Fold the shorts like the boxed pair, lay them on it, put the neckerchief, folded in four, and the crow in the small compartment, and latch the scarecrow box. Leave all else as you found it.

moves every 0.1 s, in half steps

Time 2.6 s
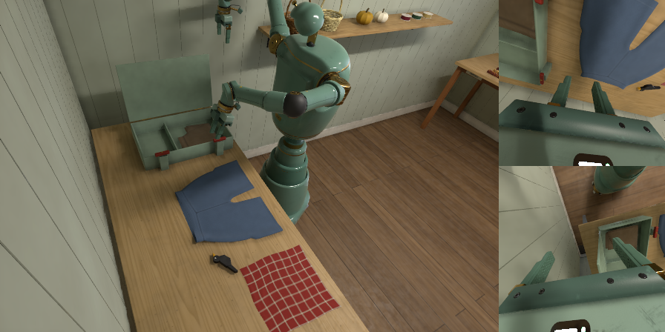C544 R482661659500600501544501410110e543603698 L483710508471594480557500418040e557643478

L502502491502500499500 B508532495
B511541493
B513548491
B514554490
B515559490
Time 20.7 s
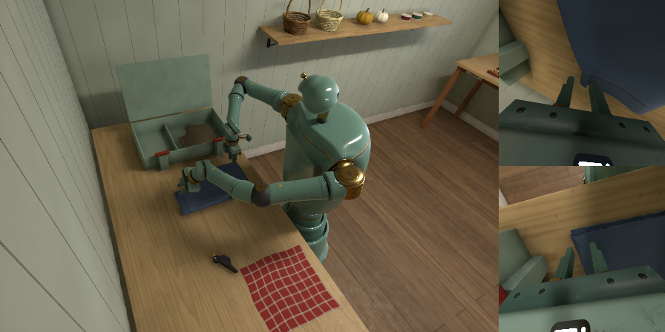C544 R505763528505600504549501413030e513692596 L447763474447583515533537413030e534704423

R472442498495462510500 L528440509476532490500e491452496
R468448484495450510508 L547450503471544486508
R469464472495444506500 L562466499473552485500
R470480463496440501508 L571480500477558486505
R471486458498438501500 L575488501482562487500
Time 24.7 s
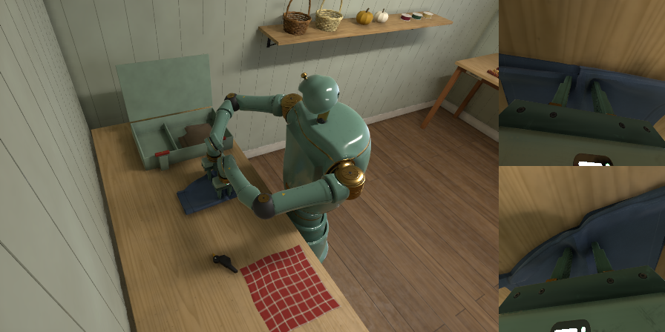C544 R484772502500600495589502546037e501706573 L499772474497600505411499454038e536705410

R501504502500502500497 L500506500500500500497
hold
R501504502500500500500
hold
R500504500500500500490 L500506500500500500490
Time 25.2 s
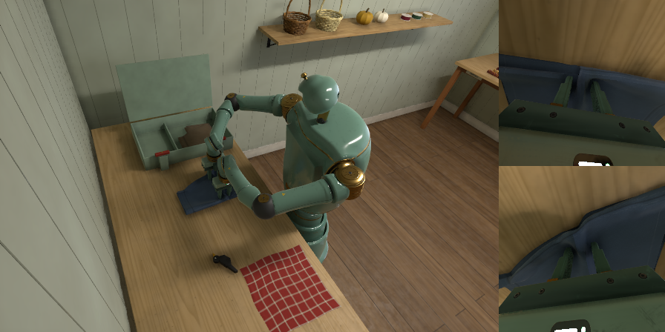C544 R484772502500600495589502546025e501706574 L499772474497600505411499454026e536705410

hold
R501504502500500500497 L502506499500500500497
hold
R501504502500500500490 L500506500499500498490
hold
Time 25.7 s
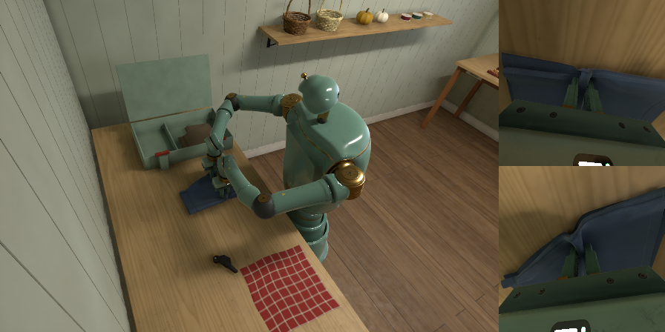C544 R484772502500600495589502546014e501706574 L499772474497600505411500454014e536705410

R501506502499500498497 L499506498500500500497
hold
R501506502502500499494 L499506498500500500494
R501506502502500499494 L499506498500500500494
L502506499500500500495
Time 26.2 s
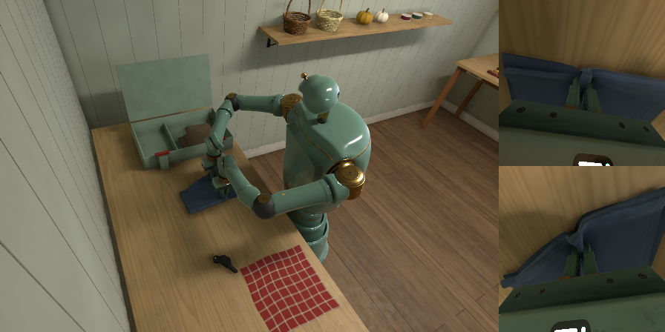C544 R484772502500600495589502546008e501706574 L498772474497600505411500454009e536705410

L502506499499500498495
R501506502
hold
R501504502 L502506499500500500500
hold
hold
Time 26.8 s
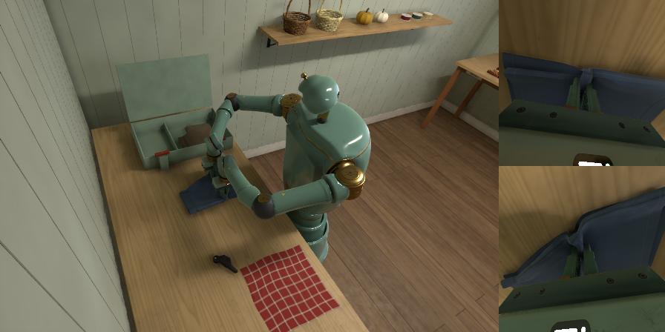C544 R484772502501600495589502546008e501706574 L499772474497600505411499454008e536705410

hold
R501490502 L501490498
R500470500 L499472498
R498442501 L499444498
R500420500 L499420498
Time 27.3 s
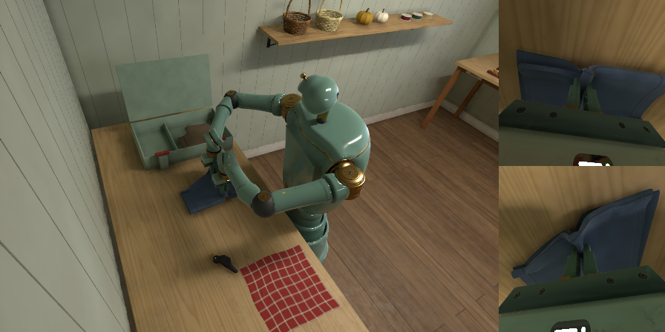C544 R484763502501600495589502546008e501702574 L498763474497600505411500454008e536701409

R500410500 L499410498
R498410499 L499410498
R496410499 L498410501
R496408499 L498410499500498500500
R491412492501498502500 L492414494500496500500
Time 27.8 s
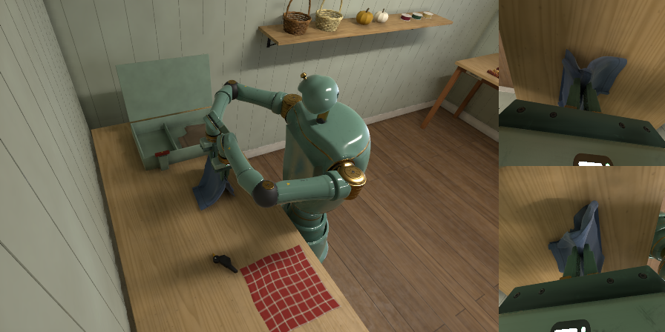C544 R483739501500600494589502546008e499689575 L497739473496600505412499453008e535685408

R482416482501494504500 L486418487501494502500
R469422472501490504500 L477422478499492504500
R457424460502488506500 L468426470500488506500
R446428451502484508500 L460428462500482508500
R438432445501480510500 L454430457501480510500
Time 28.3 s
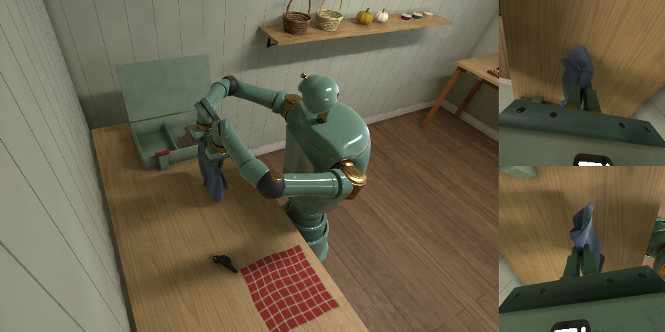C544 R473720493497600495583505555008e496677563 L490721467492600505417496444008e537672406

R436434444501480510500 L454432455501480510500
R436434444501480510500 L454434457501480510500
R437434441501480512500 L454432457501478510500
R437434441500480513500 L454432455501478510500
R435434442500480513500 L454432455501480510500
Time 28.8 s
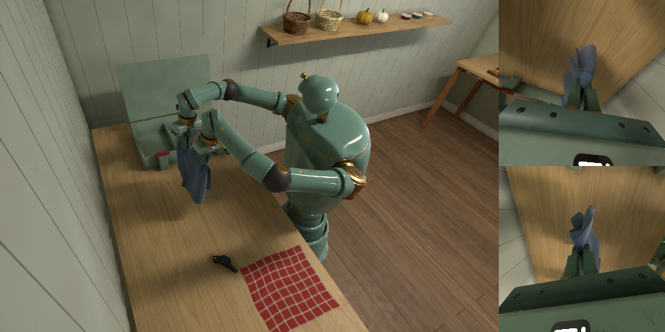C544 R456702477490599495571511570008e495669541 L477703455482598503430490430008e539662406

R436436446500482513500 L457436458501482510500
R452452458501486510500 L468450468501484510500
R469468472500490508500 L479466479500490506500
R482484489 L489482491499494504500
hold
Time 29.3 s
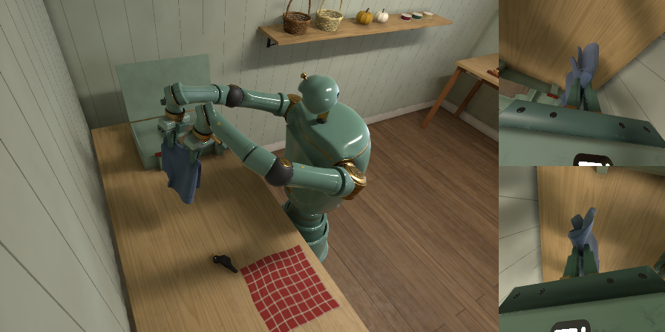C544 R445691467485599493562515577008e500663520 L469692447476597502440486421008e540658408

R498498501501500504500
hold
L504498499
R501500502
hold
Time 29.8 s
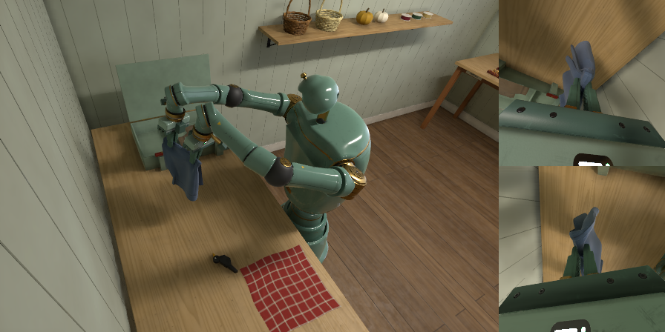C544 R445691467483598493561516578008e500663520 L469691447476597501440486421008e540658408

hold
hold
hold
hold
B502496495
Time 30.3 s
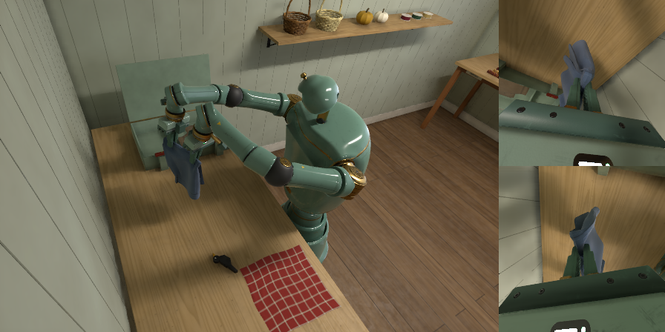C544 R445691467483598493561516577008e500663520 L469691448476597501440486422008e540658408

B505489484
B508479470
B510470458
B513464449
B515459442
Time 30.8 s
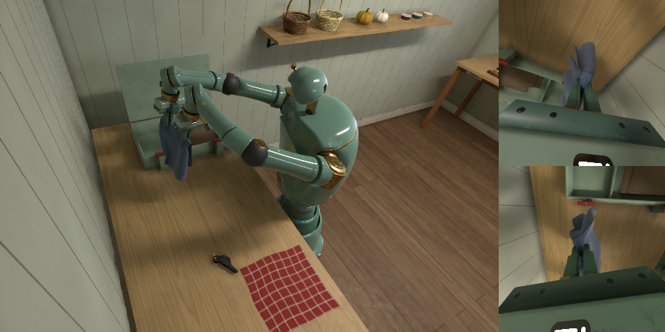C544 R433691503482598496572516568008e496664544 L455692481476597505429486431008e522658428

B515456438
B515456437
B515458440
B514462446
B512468455
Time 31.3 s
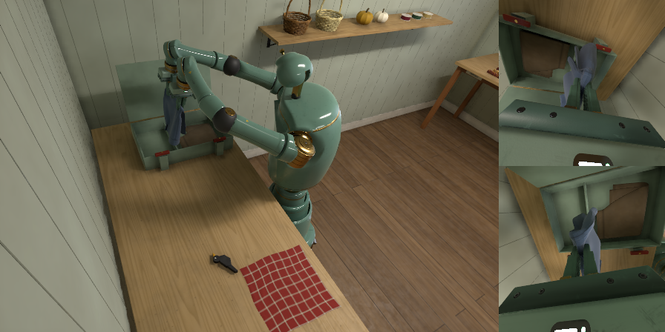C544 R426691561482598500585516551008e496664587 L442692534478597510416486448008e496658469

B509477467
B505486481
hold
hold
hold
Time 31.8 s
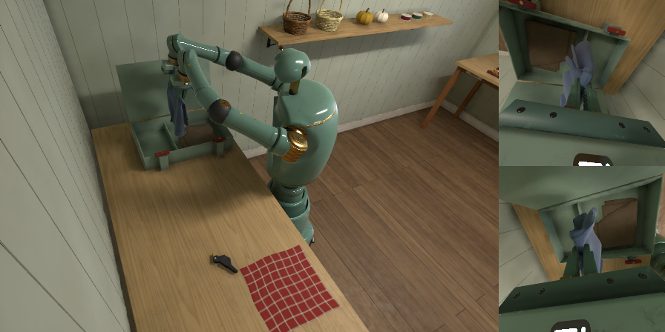C544 R427691573482598501587516547008e498664600 L441691545478597511413486452008e490658482

hold
hold
hold
hold
hold
